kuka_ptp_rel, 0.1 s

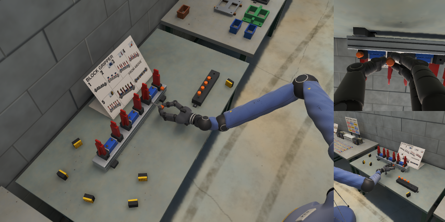R joints 68 48 -108 99 33 -37 -17, 969 -206 95, 96 22 -19, -23 97 0, 9, tips 0 -18 176, 15 13 178, -15 15 177. Torso joints 730. Base. Camera 299 433 1379, 41 -41 -82, -70 -71 0

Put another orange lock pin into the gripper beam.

PTP_REL {A1 0.03, A2 -0.16, A3 0.14, A4 -0.32, A5 -0.27, A6 0.09, A7 0.21}
GRIP(0.0)
